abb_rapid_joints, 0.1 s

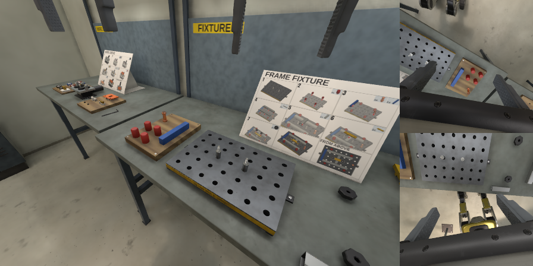R joints 149 -1 -123 58 -25 102 -132, 403 3 385, 0 0 -100, 0 -100 0, 110. L joints -9 141 36 80 141 -112 22, 348 313 414, 0 0 -100, 0 100 0, 110. Torso joints 362. Base. Head 19 34. Camera 124 29 403, 78 27 -56, 32 -95 0
T_ROB_R: MoveAbsJ [149.4,-1.4,-122.6,58.0,-25.3,101.9,-132.1], vmax, fine, tool0;
T_ROB_R: g_MoveTo 110.0;
T_ROB_L: MoveAbsJ [-8.5,141.3,36.4,80.1,140.8,-112.0,22.1], vmax, fine, tool0;
T_ROB_L: g_MoveTo 110.0;
Set_torso [361.8];
Set_base [0.0,0.0,0.0];
Set_head [18.9,34.1];

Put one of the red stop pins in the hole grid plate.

T_ROB_R: MoveAbsJ [149.4,-1.5,-122.6,57.9,-25.3,102.0,-132.0], vmax, fine, tool0;
T_ROB_L: MoveAbsJ [-8.4,141.1,36.3,80.2,140.7,-112.1,22.1], vmax, fine, tool0;
Set_base [54.3,-0.3,-0.3];
